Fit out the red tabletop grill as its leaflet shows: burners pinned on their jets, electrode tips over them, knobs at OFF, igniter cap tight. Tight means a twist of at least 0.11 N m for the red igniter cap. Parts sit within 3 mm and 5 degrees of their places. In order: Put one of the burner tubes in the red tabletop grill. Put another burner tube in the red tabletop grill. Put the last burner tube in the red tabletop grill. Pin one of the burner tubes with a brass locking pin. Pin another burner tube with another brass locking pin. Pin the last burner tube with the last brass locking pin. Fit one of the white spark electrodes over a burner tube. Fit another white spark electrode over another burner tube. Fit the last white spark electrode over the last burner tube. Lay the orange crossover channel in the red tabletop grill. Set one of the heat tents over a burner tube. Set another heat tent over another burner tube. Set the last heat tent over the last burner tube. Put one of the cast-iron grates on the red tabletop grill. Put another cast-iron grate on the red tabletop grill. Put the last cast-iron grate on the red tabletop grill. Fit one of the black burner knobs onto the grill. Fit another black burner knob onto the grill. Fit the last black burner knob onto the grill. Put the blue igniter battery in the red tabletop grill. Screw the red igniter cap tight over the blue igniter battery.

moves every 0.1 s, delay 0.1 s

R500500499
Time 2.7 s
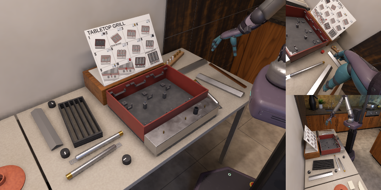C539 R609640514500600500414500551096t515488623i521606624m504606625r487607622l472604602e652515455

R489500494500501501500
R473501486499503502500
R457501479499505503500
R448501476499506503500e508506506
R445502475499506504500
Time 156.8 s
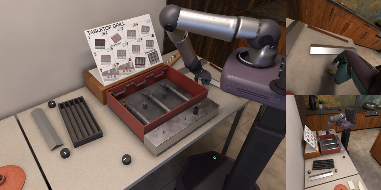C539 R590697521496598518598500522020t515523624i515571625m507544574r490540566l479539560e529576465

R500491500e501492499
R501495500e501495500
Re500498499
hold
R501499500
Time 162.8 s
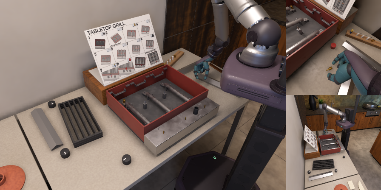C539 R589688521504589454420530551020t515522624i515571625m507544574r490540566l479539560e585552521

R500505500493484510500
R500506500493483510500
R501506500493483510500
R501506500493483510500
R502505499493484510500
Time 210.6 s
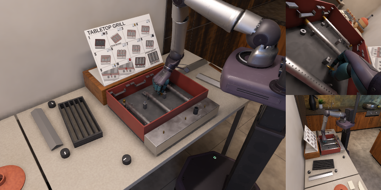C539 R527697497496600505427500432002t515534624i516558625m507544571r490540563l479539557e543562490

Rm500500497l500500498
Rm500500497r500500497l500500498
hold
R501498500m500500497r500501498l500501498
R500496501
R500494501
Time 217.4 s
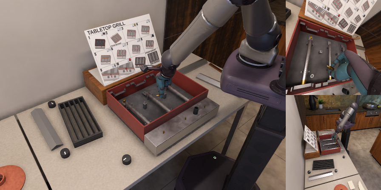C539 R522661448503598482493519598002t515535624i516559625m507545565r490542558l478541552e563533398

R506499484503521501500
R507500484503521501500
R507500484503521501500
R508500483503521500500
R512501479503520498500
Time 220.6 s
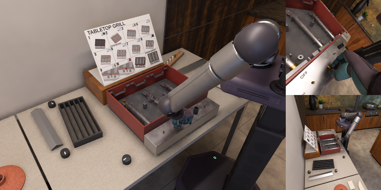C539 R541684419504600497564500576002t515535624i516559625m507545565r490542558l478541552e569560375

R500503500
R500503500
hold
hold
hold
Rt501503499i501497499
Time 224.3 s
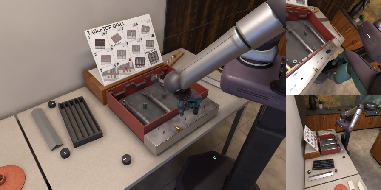C539 R544655415504600497564500576016t515525624i515569625m506543574r490540566l479539560e584538379

hold
hold
hold
R500500502
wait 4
R501500500
R500501500499499501500
R499503500498498502500
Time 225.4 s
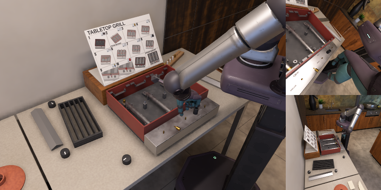C539 R544655415504600496564500577016t515525624i515569625m506543574r490540566l479539560e583538379

R496506499496495503500
R494509499495493504500
R491512498493491506500
R488514497492488508500
R486515496491486509500
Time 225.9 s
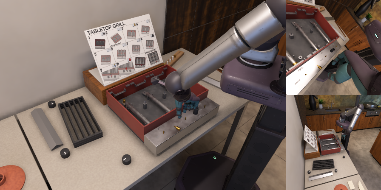C539 R541659414500600490558508581016t515525624i515569625m506543574r490540566l479539560e583538379

R484516495490483511500
R482516494490482513500
R479515491490480515500
R477513489490478517500
R475510485490478519500e499496504
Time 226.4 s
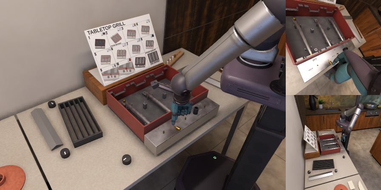C539 R532666410486595474530529591016t515525624i515569625m506543574r490540566l479539560e582536381

R474508479489480521500e498497504
R472505471488484524500e498498503
R470502463486490527500e495498504
R469498458485498530500
R472496460486506529500e488500506
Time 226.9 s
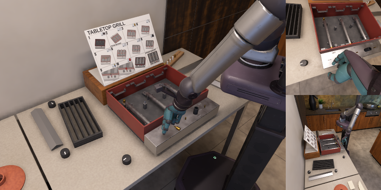C539 R521668399467583455500547588016t515525624i515569625m506543574r490540566l479539560e581535383

R477494468488513527500e485502506
R484495478491517524500e483504506
R491495490495521521500e481506507
R497496502500524519500e480508507
R504495514506527516500e480510506
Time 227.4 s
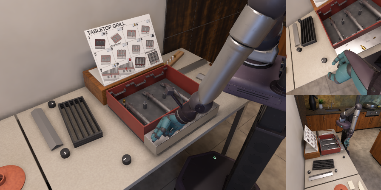C539 R511665388430558459499557582016t515525624i515569625m506543574r490540566l479539560e573536386

R512495523511529513500e480512505
R520494528515529509500e480512505
R529494531518529505500e481513504
R536493531519528501500e481513505
R542492529520526497500e483513505
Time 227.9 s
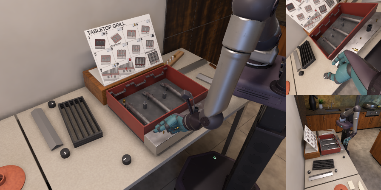C539 R516663399414552496523544587016t515525624i515569625m506543574r490540566l479539560e567539388

R546491525519524494500e484512505
R546490521519522492500e485512504
R545489516517519490500e487510504
R541489513515517490500e488510504
R536489509513514490500e490508503
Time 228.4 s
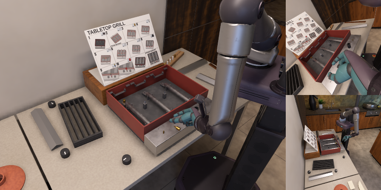C539 R535659409425556536552518583016t515525624i515569625m506543574r490540566l479539560e561544390

R530489506511511491500e492507503
R523491504508508493500
R516494503505506495500
R509496502
hold
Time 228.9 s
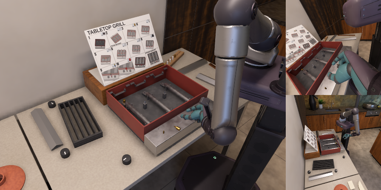C539 R545656412437558552564501577016t515525624i515569625m506543574r490540566l479539560e558546391

R502499501501500500500
hold
hold
hold
R499512502504500505500
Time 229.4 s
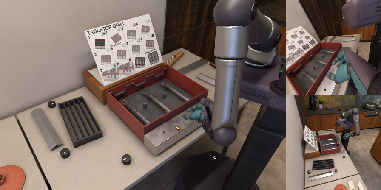C539 R546655412437557553565500576016t515525624i515569625m506543574r490540566l479539560e558546391

R499524504508500510500
R498535506512500514500
R498539506513500516500
R498540508513500516500
R498539508512500515500
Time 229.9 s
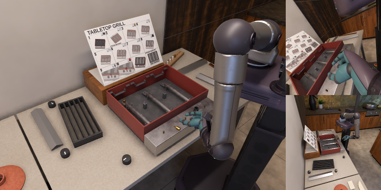C539 R545665414430540560565500576016t515525624i515569625m506543574r490540566l479539560e559560383

R498533507509499512500t500504499i500496499m500500499r500500499l500500499
R498526506506499508500t500499500i500501500m500500501r500499500l500500499
R498520505504499505500t500503500i500497500m500500499r500500499
R498517505503500504500t500497501i500502501m500500501r500500501l500500501
R498517504503500504500t500503500i500497500m500500499r500500499l500501500
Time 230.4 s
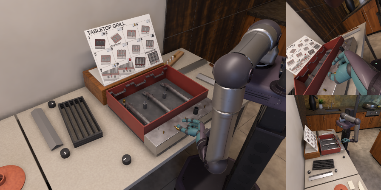C539 R544677416426523563565500576014t515526624i515568625m506543574r490540566l479539559e561581376

R498516504t500499500i500501500m500500501r500500501l500500501
R499514504502500503500i500499500
R499511503t500499500
R499508503
hold
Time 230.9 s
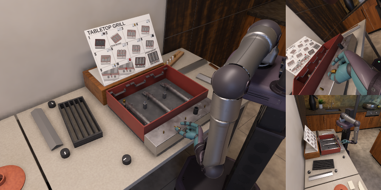C539 R543682418425518564565500576015t515526624i515568625m506543574r490540567l479539560e562589375

R500502501
hold
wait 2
R501502501t500502500i500497499r500500499l500500499
R500504501t501505499i501494498m500500497r500500497l500500498
R500506500t500501500i500498500m500501500r500500499l500500499
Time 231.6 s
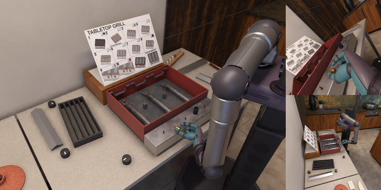C539 R542683418425518564565500576013t515527624i515566625m506543574r490540566l479539560e562591375

R500506500t500504499i500496499m500500498r500500498l500500499
R500505500t500499501i500503501m500500501r500500501l500500501
R501504500t500504499i500497499m500500499r500500499l500500499
Rt500499501i500501501m500500501r500500501l501500501
Rt500504499i500496499m500500499r500500499l501500499
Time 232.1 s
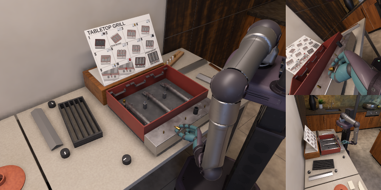C539 R542686417425518564565500576008t515531623i516563624m506543573r490540565l478539558e562593375

R501501501t500500501i500501500m500500501r500500501l500500501
Rt500499501i500502501m500500501r500500501l500500501
Ri499503501
Rt500498500
hold
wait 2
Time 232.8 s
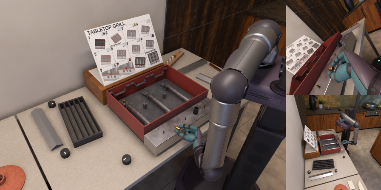C539 R542686417425518564565500576010t515529624i515565625m507543574r490540566l479539560e562594375

hold
Rt500503499i501497499
Rt500507498i501493498m500500497r500500497l500500498
Rl501500497
Rt500505499m500500497r500500497
Rm500500497r500500497l501501497
Rm500500497r500500497
Rm500500497l500500498
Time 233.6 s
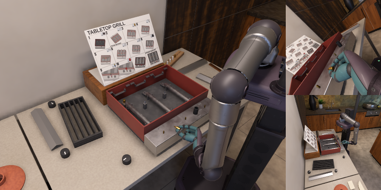C539 R542686417425518564565500576003t515534623i516560624m507543570r490540562l479539557e562594375

Rm500500497r500501497l500500498
Rm500500497
Rl500501498
Rm500501498r500501499
Rl500501499
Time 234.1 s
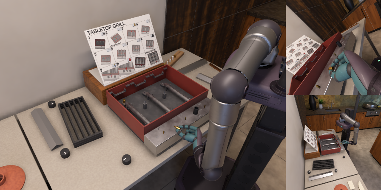C539 R542686417425518564565500576003t515534623i516560624m507544565r490541558l479540553e562593375

Rr500501499
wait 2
R500497501
R500494501
R500492501
R501491501
R501491501e503493497
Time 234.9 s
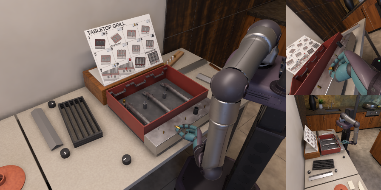C539 R542685418425518564565500576004t515534623i516560624m507545565r490542558l478541552e562592375

R501491501
R501492501
R501494501
R500496501501500501500
R500497501
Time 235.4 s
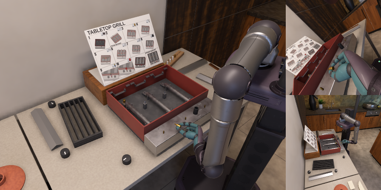C539 R542682418425518564565500576004t515534623i516560624m507545565r490542558l478541552e562589375

hold
R501499501500500500500
hold
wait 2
R500487501497500496500
R500475501494500493500
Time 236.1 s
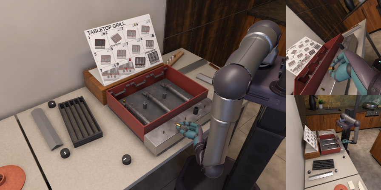C539 R542681418425517564565500576004t515534623i516560624m507545565r490542558l478541552e562589375

R500465500491500490500
R500462500490500489500
R499461500490500488500
R499462503490500488500
R498469514489501486500
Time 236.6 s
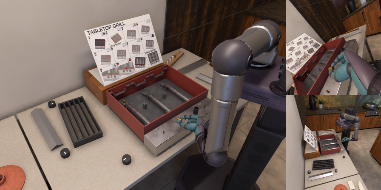C539 R542668417428536560564500577004t515534623i516560624m507545565r490542558l478541552e558565382

R496478526487501484500
R495485535486501483500
R495489538485500483500
R495489539485500482500e486458550
R495490539485500482500
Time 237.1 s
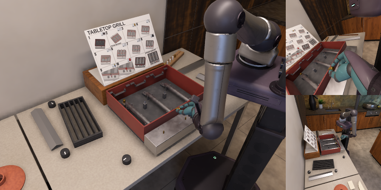C539 R541662428440561551565500576004t515534623i516560624m507545565r490542558l478541552e551546400

R494490539485500482500
R495491540485500483500
R495494546486500484500
R496497552488500485500
R497500557489500486500
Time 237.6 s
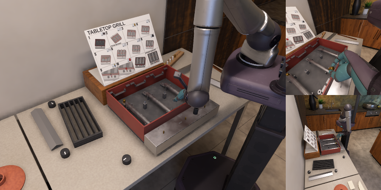C539 R539659442455581538565500576004t515534623i516560624m507545565r490542558l478541552e549534418

R497501559489500487500
R498502559489500487500
R499501559489500488500
R499502559489500488500
R498502560490500488500
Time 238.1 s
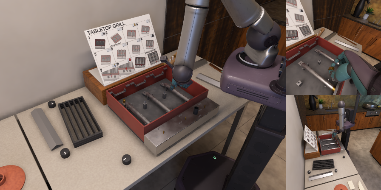C539 R538661466474594523565500576004t515534623i516560624m507545565r490542558l478541552e549527446

R498503561490500487500
R499503561490500487500i500498500e507501550
R499508558490500489500e504507546
R498514555491500490500t500503500
R496519553492500491500i501497499
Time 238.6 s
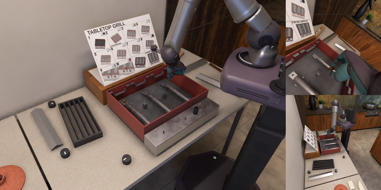C539 R538662488489599510565500576004t515534623i516560624m507544565r490542558l478541552e551527462

R495520553493500491500t501504499i501496499
R495520552493500492500
R495520548493500492500
R495520537494500493500
R494521524495500495500
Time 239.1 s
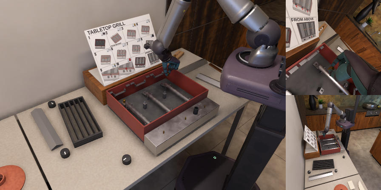C539 R536670508501600499565500576003t516535623i516560624m507544564r490542558l478541552e551536480

R494521514497500496500
R494520509497500496500
R494520509497500496500t500503499
R494519509497500496500
R495517507
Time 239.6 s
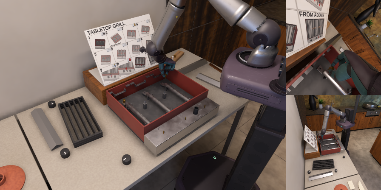C539 R534680516509599492565500576003t516535623i516560624m507544564r490542558l478541552e548548488

R496514505498500498500i500496499
R498509503
R499505502
hold
R501501501
